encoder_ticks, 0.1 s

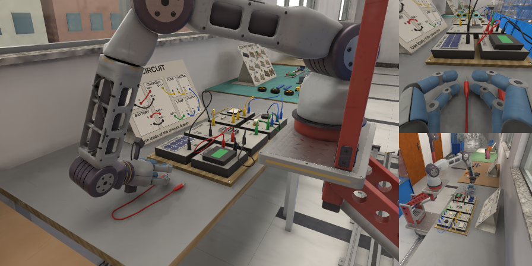R joints -48 71 89 -41 81 -105, 633 203 33, 5 -91 -41, -100 -6 1, 22, tips 18 -20 130, 18 18 128, -18 18 147, -18 -18 147. Torso joints 496. Base. Camera 131 768 451, 50 -78 -37, -84 -54 -1
1500,2856,3062,1586,2965,855,22,18,-20,130,18,18,128,-18,18,147,-18,-18,147,496,0,0,2048

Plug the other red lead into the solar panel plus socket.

1501,2859,3060,1586,2965,860,22,18,-20,130,18,17,128,-18,18,146,-18,-18,147,496,0,0,2048
